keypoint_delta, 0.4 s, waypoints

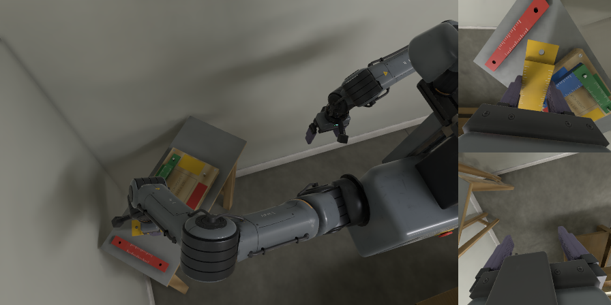R 345 937 544, 0 100 0, 96 0 28, 94. L -207 1031 261, -1 100 0, -15 0 99, 49. Base. Camera 1132, 2 89 45, 100 -3 0

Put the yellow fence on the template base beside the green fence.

R500500500 L519498550477500477527499519
